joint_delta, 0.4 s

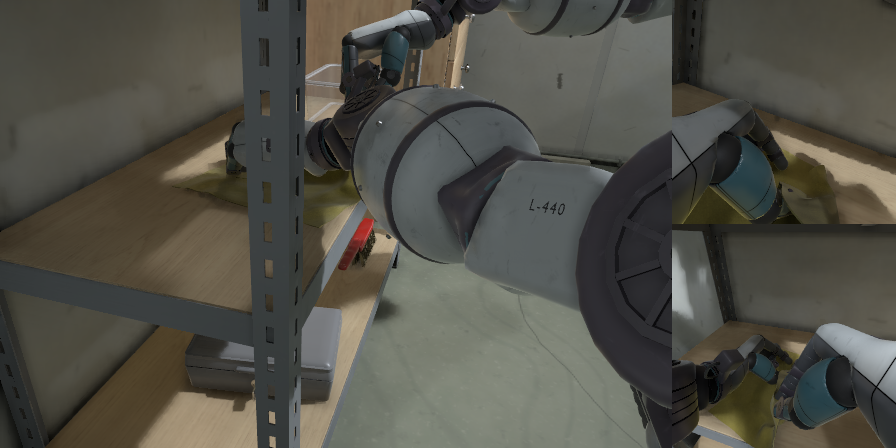R joints 14 45 -9 125 41 -40 36, 518 -206 566, 5 52 -85, 100 2 7, 0, tips 21 50 154, 25 66 155, 9 56 78. L joints 50 15 -61 91 -39 -46 129, 666 -171 475, 42 -66 -62, -88 -45 -12, 15, tips 22 -33 153, 23 -82 154, 9 -55 92. Torso joints 297. Camera 359 517 757, 22 -86 -45, -96 -27 4

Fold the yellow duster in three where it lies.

R500500500501500500500501t502517494i503482493m500500500 L506497511486497497511497t500500500i500499500m500500501
